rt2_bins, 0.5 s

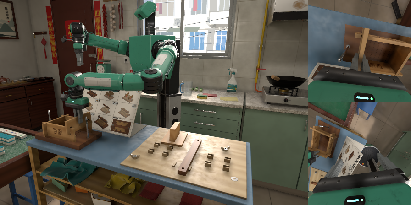R 537 -59 371, 0 -1 -100, -34 -94 1, 110. L 642 274 115, 0 0 -100, 56 -83 0, 9. Base. Camera 825 1280 476, -51 -82 -27, -85 53 0

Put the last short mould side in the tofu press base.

0 128 128 128 128 128 128 0 128 128 118 128 128 128 255 128 128 128
